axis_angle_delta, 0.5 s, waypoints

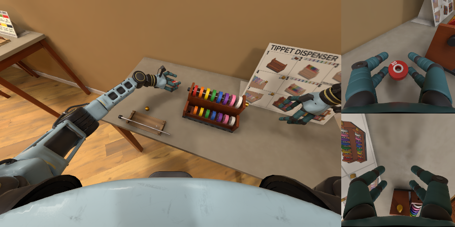R 392 -520 105, 15 13 -98, -93 35 -10, 52, tips 18 -34 131, 19 34 131, -19 33 131, -19 -34 131. L 636 -29 68, 37 -84 -39, -93 -37 -8, 40, tips 19 28 131, 19 -28 131, -19 -28 131, -19 29 131. Base. Head 0 58. Camera 122 -2 540, 53 0 -85, 0 -100 0

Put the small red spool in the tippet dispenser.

right position: 0.0 0.0 0.0; gripper: 5.3; thumb: 0.0 0.0 0.0; index: 0.0 0.1 0.0; middle: 0.0 0.0 0.0; ring: 0.0 0.0 0.0
left position: -3.9 0.2 2.3; rotation: 0.52 -0.73 -0.45 34.1; gripper: 4.0; thumb: 0.0 0.0 0.1; index: 0.0 0.0 0.0; middle: 0.0 0.9 -0.2; ring: 0.0 -0.9 -0.2
base: 0.0 0.0 0.0
